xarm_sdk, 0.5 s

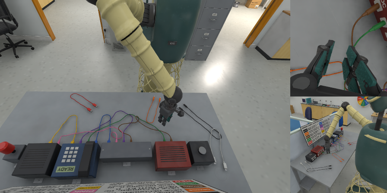R 635 -64 911, 0 0 -100, 67 -74 0, 30. Base. Camera 1024 -234 1593, -64 7 -77, 3 100 6
arm.set_servo_cartesian([634.9, -64.0, 910.8, 179.9, 0.0, 42.1])
arm.set_gripper_position(224)
base.move(0.0, 0.0, 0.0)

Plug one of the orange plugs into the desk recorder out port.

arm.set_servo_cartesian([600.9, -64.1, 907.8, 180.1, 0.3, 63.5])
arm.set_gripper_position(188)
